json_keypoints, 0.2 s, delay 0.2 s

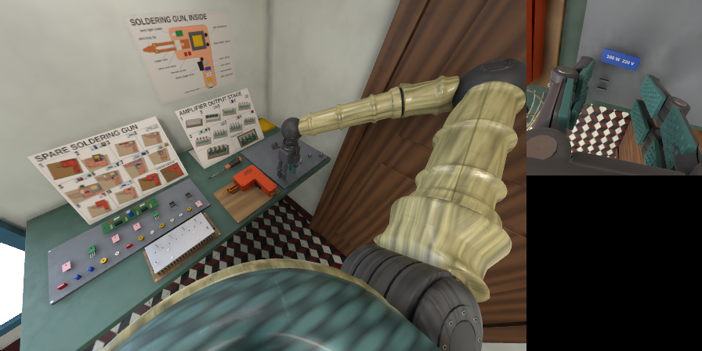R 591 -393 858, 0 0 -100, 25 -97 0, 52. Base. Head -27 47. Camera 121 -36 1454, 61 -30 -73, -45 -89 0
{"arm": {"points": [591.4, -393.3, 978.4, 582.1, -358.6, 858.3, 599.8, -428.2, 858.4]}, "base": [0.0, 0.0, 0.000], "head": [-0.463, 0.819]}

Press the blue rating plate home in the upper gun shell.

{"arm": {"points": [594.6, -392.1, 974.7, 585.2, -357.4, 854.7, 603.3, -426.9, 854.7]}, "base": [0.1, 0.0, 0.001], "head": [-0.460, 0.818]}
